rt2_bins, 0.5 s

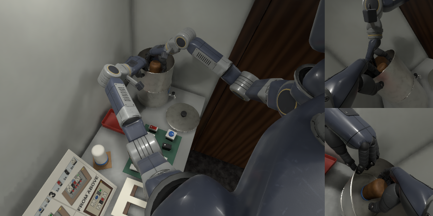R 643 -215 950, 0 0 -100, 96 28 0, 73, tips 15 3 124, 21 91 126, 4 91 125, -13 91 122, -27 91 108. L 626 -128 970, 15 -44 -89, -28 84 -46, 0, tips 15 -39 124, 21 -54 125, 4 -55 124, -13 -65 120, -27 -77 109. Base. Camera 100 284 1638, 40 -43 -81, -64 -76 9

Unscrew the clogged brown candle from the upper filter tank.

0 130 128 127 127 128 54 60 128 128 128 128 128 128 128 128 128 128 128 128 128 128 128 128 128 128 128 128 128 255 128 128 128 128 128 128 128 128 128 128 128 128 128 128 128 128 128 128
